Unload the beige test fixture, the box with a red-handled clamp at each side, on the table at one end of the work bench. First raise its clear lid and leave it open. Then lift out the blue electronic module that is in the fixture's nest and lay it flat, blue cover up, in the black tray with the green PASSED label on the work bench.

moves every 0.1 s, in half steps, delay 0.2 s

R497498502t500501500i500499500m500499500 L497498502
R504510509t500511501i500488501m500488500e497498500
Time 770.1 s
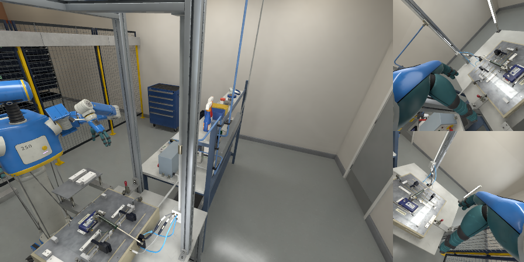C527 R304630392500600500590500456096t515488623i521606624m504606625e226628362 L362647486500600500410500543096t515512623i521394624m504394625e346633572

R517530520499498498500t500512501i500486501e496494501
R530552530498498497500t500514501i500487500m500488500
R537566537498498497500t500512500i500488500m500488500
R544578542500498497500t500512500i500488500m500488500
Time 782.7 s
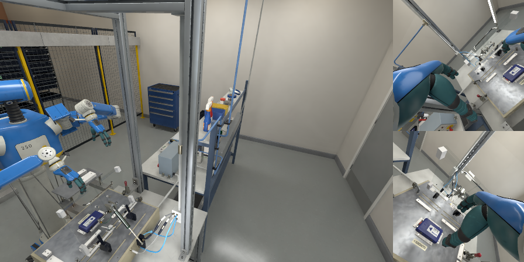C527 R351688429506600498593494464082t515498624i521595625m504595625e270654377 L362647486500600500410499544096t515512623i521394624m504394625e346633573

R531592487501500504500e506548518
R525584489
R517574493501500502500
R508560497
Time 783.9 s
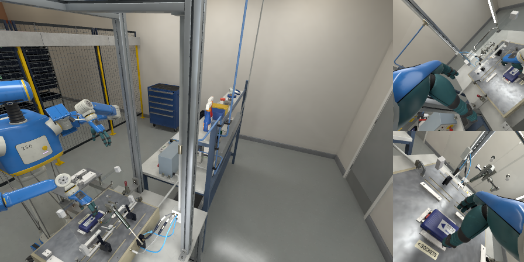C527 R360723426500600500593500464082t515498624i521595625m504595625e270670382 L362647486500600500410499544096t515512623i521394624m504394625e346633572

R498554501
R497548500
R497540500e498526514
R497532500
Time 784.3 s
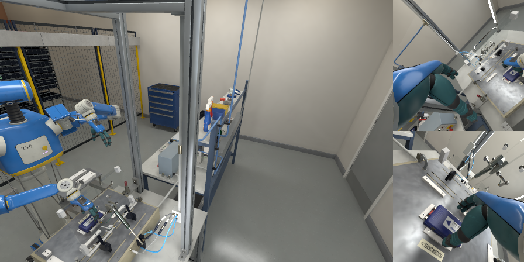C527 R360732425500600500593500464082t515498624i521595625m504595625e270674384 L362647486500600500410499543096t515512623i521394624m504394625e346633572

R497524500
R497510500
R497502500
hold
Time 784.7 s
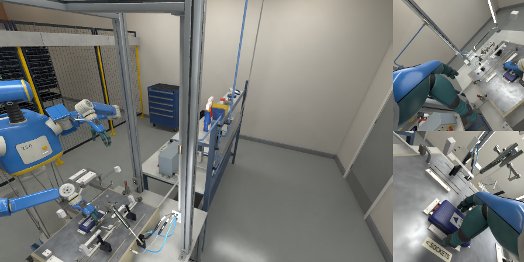C527 R360740426500600500593500464082t515498624i521595625m504595625e269678386 L362647486500600500410499544096t515512623i521394624m504394625e346633572

hold
Rt500505500i500495500m500495500
hold
Rt500505500i500495500m500495500
Rt500504500i500495500m500495500
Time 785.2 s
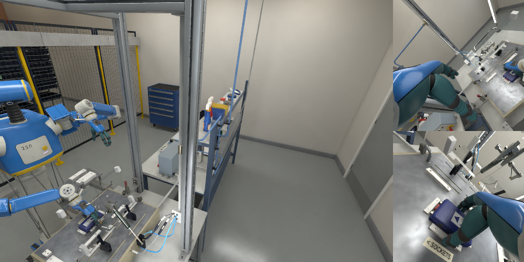C527 R360741426500600500593500464080t515499624i521594625m504594625e269679386 L362647486500600500410499544096t515512623i521394624m504394625e346633572

Rt500504500i500495500m500495500
Rt500504500i500495500m500495500
Rt500504500i501500500m500495500
Rt500504500i500501500m500501500
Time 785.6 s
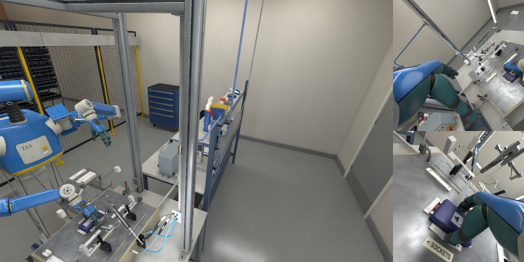C527 R360741426500600500593500464067t515505624i521587625m504588625e269679386 L362647486500600500410499543096t515512623i521394624m504394625e346633572

Rt500504500m500501500
Rt500505500i500495500m500497499
Rt501518499i500486500m500491499
Rt502531495i500477498m500486498
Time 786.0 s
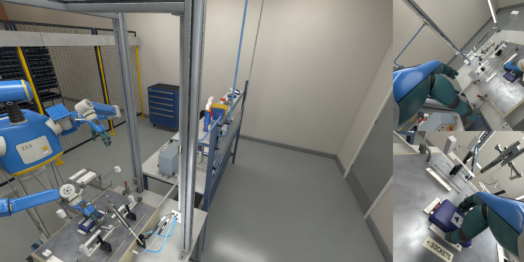C527 R360741426500600500593500464063t515509624i521588625m504587626e269679386 L362647486500600500410499544096t515512623i521394624m504394625e346633572

Rt503535492i499475496m500485497
Rt503537491i499475496m500485497
Ri499475496
hold
Rm501485497
R497496500 L493496500
R497482500 L470496510e494490512
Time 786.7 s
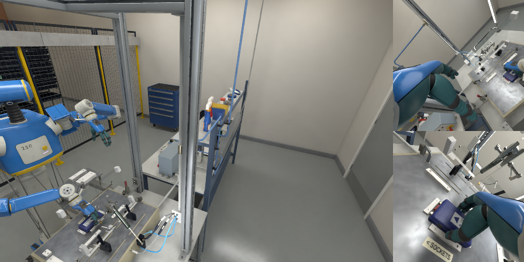C527 R360741426500600500593500464058t515511625i521584625m504585625e269679386 L362647486500600500410499544096t515512623i521394624m504394625e346633572

R497464500 L444496519e485474526
R497442502 L420496529e479468535
R495428504 L406496534
R492412503 L406496534
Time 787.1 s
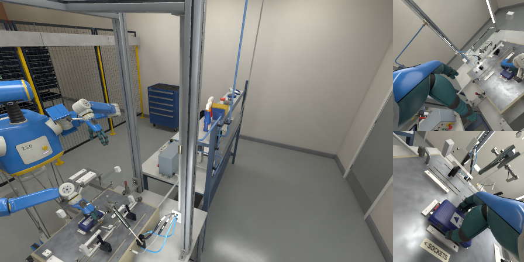C527 R360737425500600500593500464058t515511625i521584625m504585625e269677385 L355647488500600500410500543096t515512623i521394624m504394625e344631575

R488406507 L416498532e481474524
R468412521 L433498524e478466524
R448426534 L449498518e482472516
R426454547 L467496509
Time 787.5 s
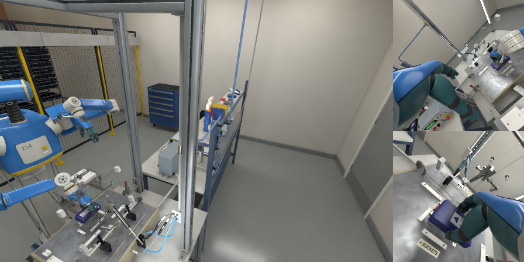C527 R358720427500600500593500464058t515511625i521584625m504585625e270670382 L338647495500600500410500543096t515512623i521394624m504394625e340625581

R414474556 L485496503
R412490560e491518502
R417494556e495522506
R424496551
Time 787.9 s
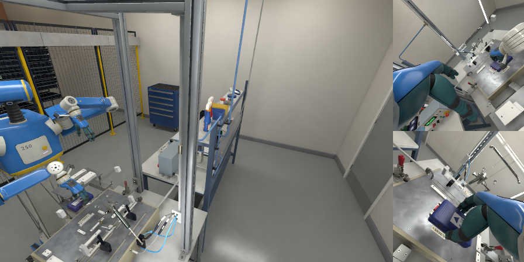C527 R343712437501600500593499464058t515511625i521584625m504585625e268667379 L333647497500600500410500543096t515512623i521394624m504394625e337621584

R433496547
R444496539e511498505
R456496528e514484502
R475496513e510484500
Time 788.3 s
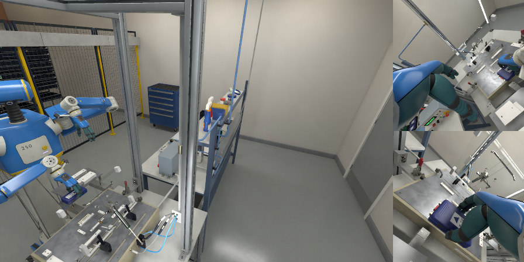C527 R331712446500600500593499464058t515511625i521584625m504585625e268671381 L333647497500600500410499543096t515512623i521394624m504394625e337621584

Re504492499
hold
R497496500
hold
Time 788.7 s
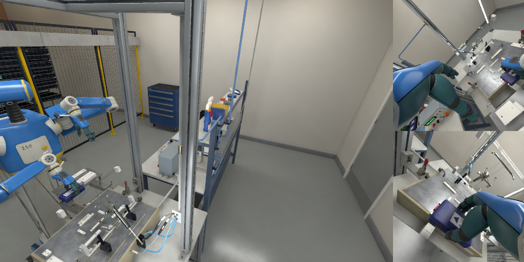C527 R325712450500600500593500464058t515511625i521584625m504585625e270669381 L333647497500600500410499543096t515512623i521394624m504394625e338622584

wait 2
L493494500
L492494499
L492494499
hold
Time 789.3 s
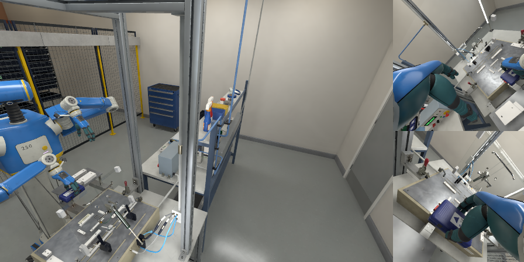C527 R325712450500600500593500464058t515511625i521584625m504585625e270669381 L333647497500600500410499543096t515512623i521394624m504394625e338622583

hold
hold
B500502500
B499508501
B498516501
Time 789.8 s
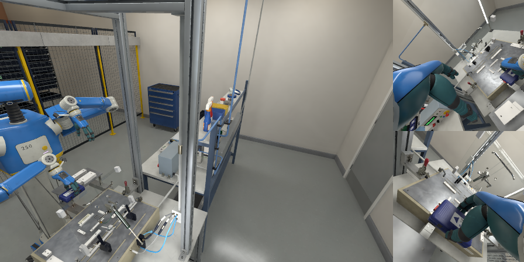C527 R325712450500600500593500464058t515511625i521584625m504585625e270669381 L332646497500600500410499543096t515512623i521394624m504394625e338621583

B497525502
B496533502
B494540503
B493547503
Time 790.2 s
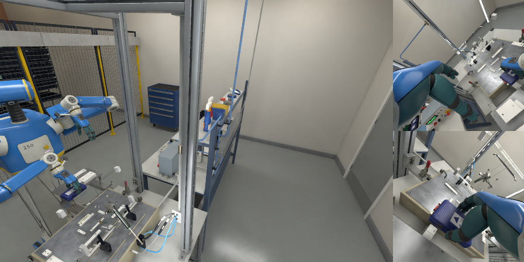C527 R326712454500600501593500464058t515511625i521584625m504585625e272669387 L333646501500600501410499543096t515512623i521394624m504394625e339621589

B493553504
B492558504
B491563505
L498498501 B491567505
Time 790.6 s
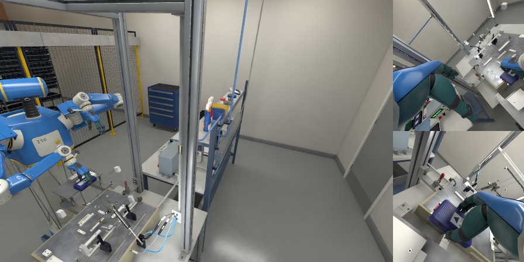C527 R332712472500600500594500465058t515511625i521584625m504585625e280669406 L339646519500600501409499542096t515512623i521394624m504394625e344621610

B491570505
B491572506
B490573506
B490574506
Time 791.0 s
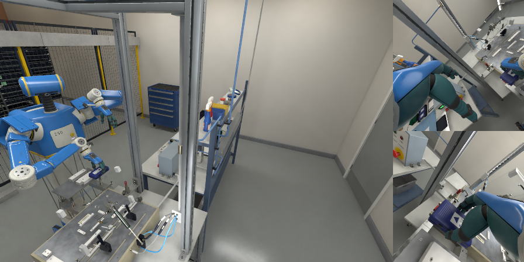C527 R342712502500600500594500467058t515511625i521584625m504585625e289669433 L348646550500600501409499541096t515512623i521394624m504394625e351621637

B490571505
B491570505
B491566505
B492562505
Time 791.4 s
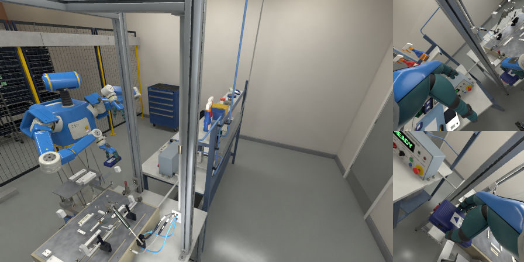C527 R351712531500600500595500468058t515511625i521584625m504585625e300669463 L356646578500600500408499540096t515512623i521394624m504394625e359621668

B492559504
B493553504
B493545504
B494539503
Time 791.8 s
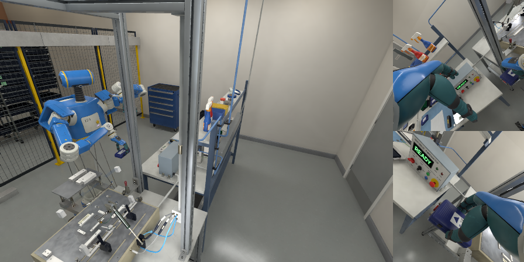C527 R360712562500600500595500469058t515511625i521584625m504585625e308669490 L364646610499600500408499538096t515512623i521394624m504394625e365621695

B496531502
B497525502
B498516501
B499508501
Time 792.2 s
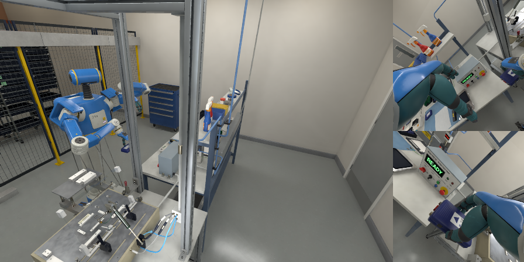C527 R364712580500600499596500470058t515511625i521584625m504585625e313669506 L369646628499600500407500537096t515512623i521394624m504394625e369621712

B500503500
B500504500
B501507500
B501512500
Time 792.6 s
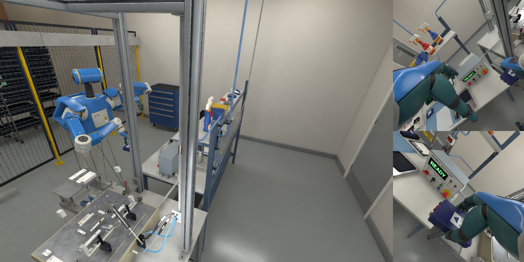C527 R366712584500600500596500471058t515511625i521584625m504585625e314669511 L370646632499600500407499537096t515512623i521394624m504394625e370621716

B501516500
B500520500
B500523500
B501526499
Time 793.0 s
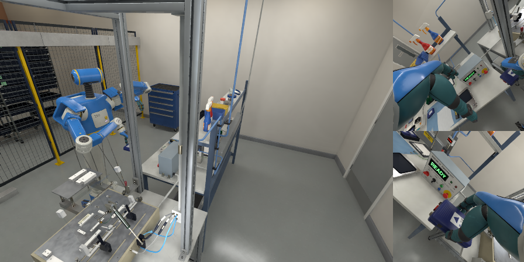C527 R367712585500600500596500471058t515511625i521584625m504585625e317669516 L370646633500600501407499537096t515512623i521394624m504394625e371621722

B501530499
B501533500
B501537500
B502541500
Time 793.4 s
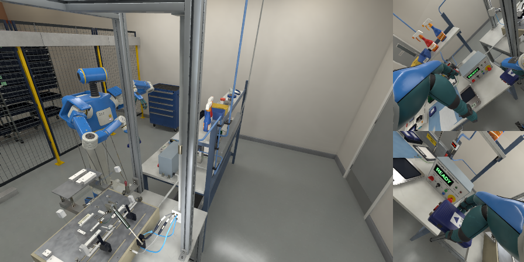C527 R371712596500600500596500470058t515511625i521584625m504585625e321669525 L375646644500600500407500537096t515512623i521394624m504394625e375621732

B502544500
Rt502537491i500475496m500486498 B501546500
B501550500
B502552500
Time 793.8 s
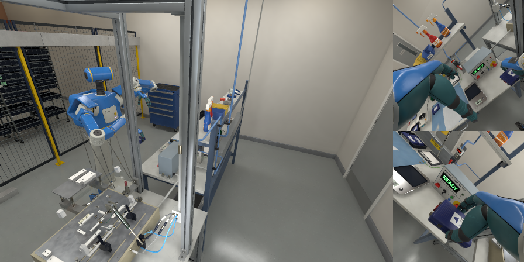C527 R378712612500600500596500471058t515511625i521584625m504585625e328669541 L382646660500600501407499537096t515512623i521394624m504394625e382621747

B502556499
B502558499
B502560500
B502562500
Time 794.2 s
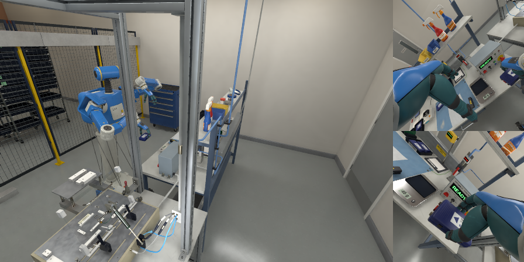C527 R386712630500600500596500471058t515511625i522584625m504585625e337669561 L390646677500600500407500537096t515512623i521394624m504394625e391621767

B502566500
B502567500
B502569500
B502572499
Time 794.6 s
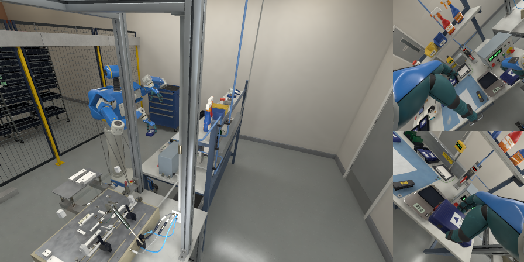C527 R396712653500600500595500470058t515511625i522584625m504585625e347669585 L400646700500600501407499537096t515512623i521394624m504394625e402621791

B502572499
B503574500
B503575500
B503577500
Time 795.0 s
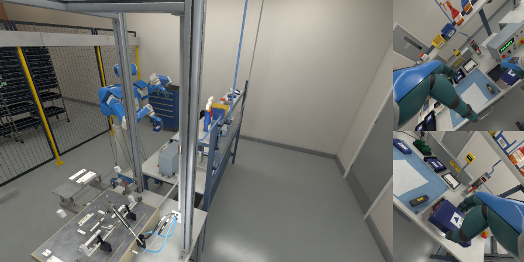C527 R408712680500600500595500470058t515511625i522584625m504585626e359669612 L412646727500600500407499538096t515512623i521394624m504394625e414621818

Rt504537491m500485498 B502578499
B502578499
B502580500
B503580500
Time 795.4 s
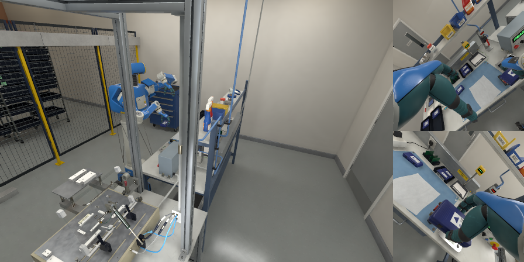C527 R423712712500600500595500470058t515511625i522584625m504585626e372669641 L427646760499600500407499538096t515512623i521394624m504394625e427621847

B503579500
B503580500
B502580500
B502579499
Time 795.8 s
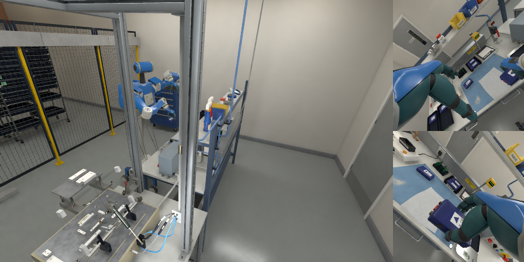C527 R436712743500600500595500470058t516511625i522584625m504584626e385669671 L440646791500600500407500538096t515512623i521394624m504394625e440621877

B503579499
B503578500
B502577500
B502575500
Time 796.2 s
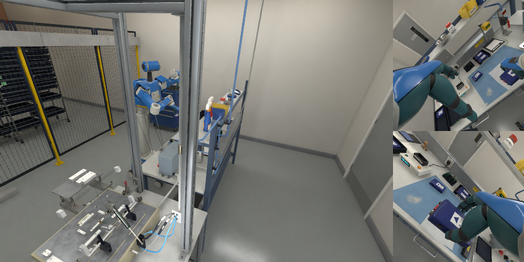C527 R448712769500600500595500470058t516511625i522584625m504584626e399669702 L452646817499600500407499538096t515512623i521394624m504394625e454621907

B503575499
B503572499
B502572500
B502570500
